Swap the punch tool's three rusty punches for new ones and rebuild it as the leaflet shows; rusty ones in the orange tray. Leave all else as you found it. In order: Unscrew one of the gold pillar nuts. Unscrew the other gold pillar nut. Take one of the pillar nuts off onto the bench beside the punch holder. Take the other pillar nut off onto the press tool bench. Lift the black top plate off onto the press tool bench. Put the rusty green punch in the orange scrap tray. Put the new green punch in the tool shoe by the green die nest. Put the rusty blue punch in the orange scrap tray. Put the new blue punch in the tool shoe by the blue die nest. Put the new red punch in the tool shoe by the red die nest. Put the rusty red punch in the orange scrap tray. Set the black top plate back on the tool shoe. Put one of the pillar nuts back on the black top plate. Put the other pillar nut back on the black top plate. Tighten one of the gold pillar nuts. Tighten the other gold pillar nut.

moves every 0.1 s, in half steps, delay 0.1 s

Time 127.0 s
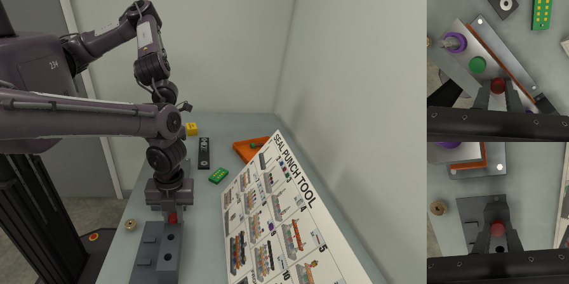C531 R480622343500600500600500505024e437520290 L470608395500600500574500432024e441510458

L497438503
L498418501
R497492503 L498412501
R497468503 L502410506502500499500e467446491
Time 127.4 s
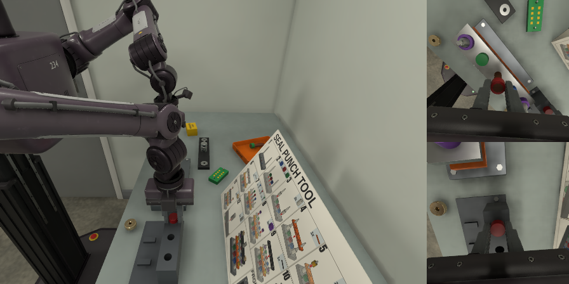C531 R480622343500600500600500505024e437520290 L470595395500600500574500432024e438505459

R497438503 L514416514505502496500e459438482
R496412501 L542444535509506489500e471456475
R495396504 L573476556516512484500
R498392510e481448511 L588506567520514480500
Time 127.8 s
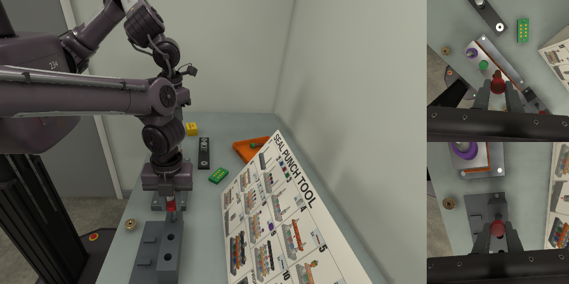C531 R479604343501600501600499505024e432513289 L479580402508599507570500429024e430493456

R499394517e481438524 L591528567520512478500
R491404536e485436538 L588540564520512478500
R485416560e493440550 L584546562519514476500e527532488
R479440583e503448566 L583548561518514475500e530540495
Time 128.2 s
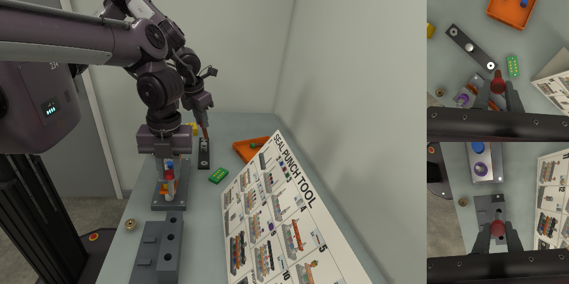C531 R479585348500600500600500504024e429502293 L498587414522596519564500423024e432494452

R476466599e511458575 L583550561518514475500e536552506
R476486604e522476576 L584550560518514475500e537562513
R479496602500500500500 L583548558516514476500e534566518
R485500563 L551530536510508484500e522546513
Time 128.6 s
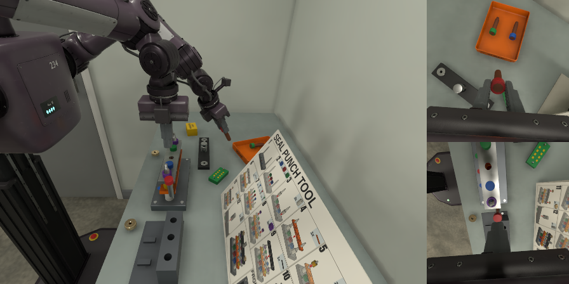C531 R474579370501600500600499504000e430493307 L517598427542587528556500417024e439504454

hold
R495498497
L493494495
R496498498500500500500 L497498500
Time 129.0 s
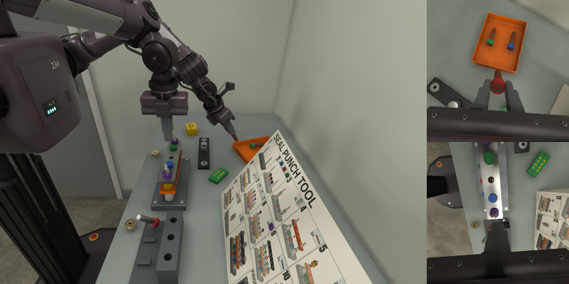C531 R473579375501600500600499504000e432492313 L521600429546584529554500416024e441509456

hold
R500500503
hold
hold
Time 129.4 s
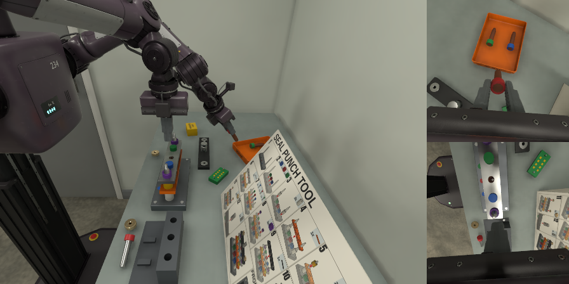C531 R474579375500600500600500504000e432493313 L521600430546584529554500416024e441509456

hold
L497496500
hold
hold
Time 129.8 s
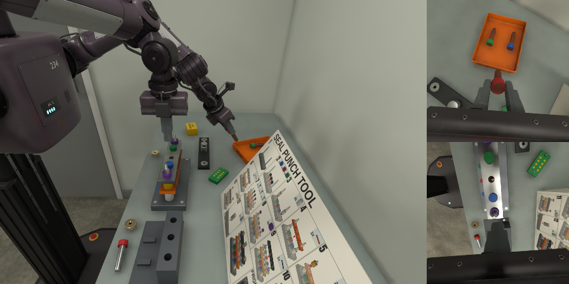C531 R473579375501600500600499504000e432492313 L521600430546584529554500416024e441509456

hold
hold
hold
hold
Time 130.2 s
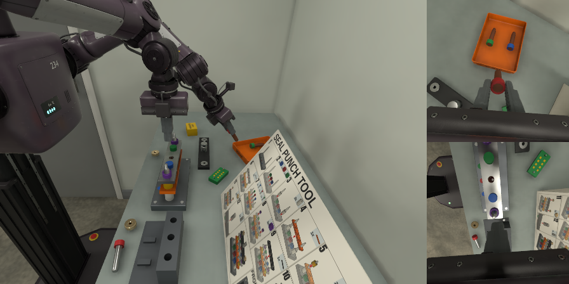C531 R474579375501600500600499504000e432493313 L521600430546584529554500416024e441509456

hold
hold
R478508480493498498540 L516508513503504495500e510522502
R454518458486496499540 L538520526508506488500e516540510
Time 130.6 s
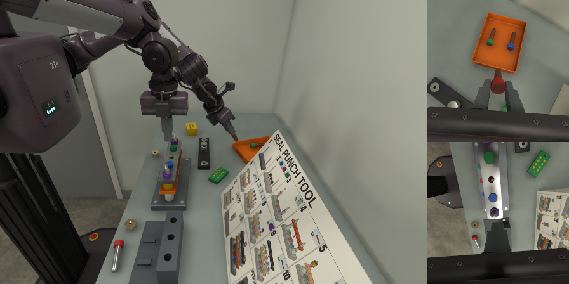C531 R473579374501600499600499504000e432492313 L522600430547583529553500415024e441509456

R437524441480494498540 L554530536510508484500e520558517
R431528430477494498540e473478489 L566534541512512480500e519572526
R425532427475494498533e471476493 L570538546512512477500e516578531
R425534427475494498500e485486497 L570536548512512477500e512576527
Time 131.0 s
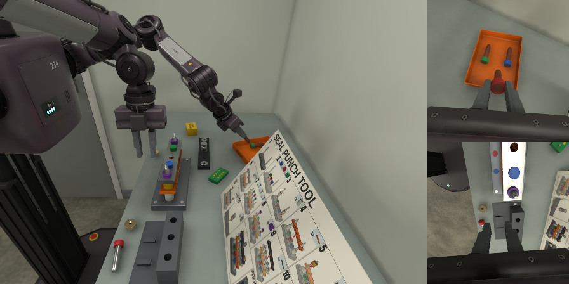C531 R457586359503598481600499510038e426488309 L537609439561573532546500411024e445525462

R432544432472494498500 L568536547512512477500e509566516
R441556440468494496500 L566534544511510475500e503560510
R457566452465496496500 L552528534507510481500e505550506
R472570466462498495500e544514620 L535518526505508488500e503536503
